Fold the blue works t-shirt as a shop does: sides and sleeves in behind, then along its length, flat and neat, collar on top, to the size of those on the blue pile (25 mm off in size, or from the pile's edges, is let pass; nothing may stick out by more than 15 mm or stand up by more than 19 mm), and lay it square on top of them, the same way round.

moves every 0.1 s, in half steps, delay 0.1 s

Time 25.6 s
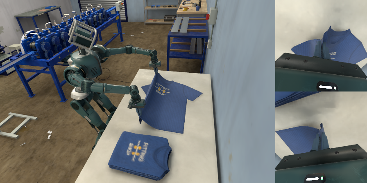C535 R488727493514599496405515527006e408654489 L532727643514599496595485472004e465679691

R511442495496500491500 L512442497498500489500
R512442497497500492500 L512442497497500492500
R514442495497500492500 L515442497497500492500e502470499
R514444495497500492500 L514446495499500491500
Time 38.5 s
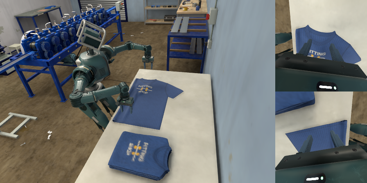C535 R466721493500600500404500528060e394665468 L513721656500600500596500472060e465678713

R556518493 L550518471
R559520494 L552522470
R560524496 L552526470
R559528494 L552530470
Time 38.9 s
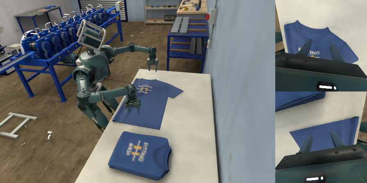C535 R478725492499600500404499528060e405665471 L524725649500600500596500473060e473680704

R556532493 L549532472
R552536494 L544536472
R545538496 L539540476
R539542497 L534542479
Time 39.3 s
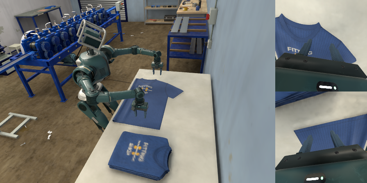C535 R490732491499600500404499528060e416668475 L535732643500600500596500472060e479683695

R534544496 L529544483
R527544496e525514515 L523546487
R521544498e519512514 L518544490
R514542500 L513542494
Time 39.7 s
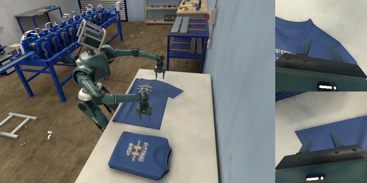C535 R497742490499600500404500528060e424672479 L541742640500600500596500473060e482687687

R509542499 L508542494e502508489
R506538498502500499500 L505536497
R503530501 L503528498
R500516500 L500518500
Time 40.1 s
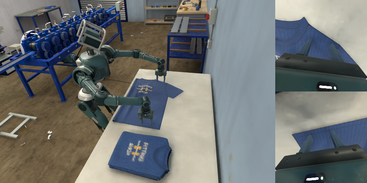C535 R499751490500600500404500528060e427675481 L542751639500600500596500473060e483690684

R500506500 L500506500
hold
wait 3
R501498502
hold
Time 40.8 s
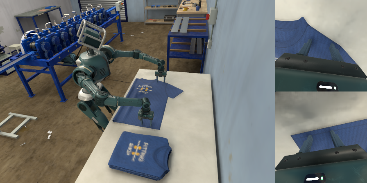C535 R499752490500600500404500528060e427677481 L543752639500600500596500473060e483691684

R501498502
hold
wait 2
R500504500 L500502500
R500508500 L500506500
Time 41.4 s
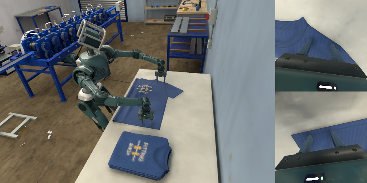C535 R499752490500600500404500528060e427676482 L543752639500600500596500473060e483691684

R500510500 L500508500
R500510500 L500508500
R500510500 L500508500
R500508500 L500508500
